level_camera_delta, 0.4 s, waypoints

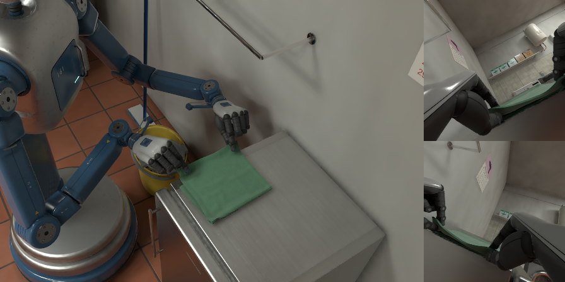R -39 1298 1003, 73 56 -39, 36 -81 -47, 0, tips 22 50 178, 24 71 178, 9 64 89, -15 61 79, -31 60 72. L 139 1289 1109, 27 55 -79, -29 83 47, 0, tips 19 -46 176, 25 -66 176, 9 -64 89, -14 -61 80, -32 -59 73. Camera 2176, 3 75 66, 100 -4 0

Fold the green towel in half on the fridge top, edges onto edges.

R522462466500501500500t501528491i504476490m500500501r500500501l501499501 L516474473501501501500t506476492i504523488m500500500r500500500l501500500
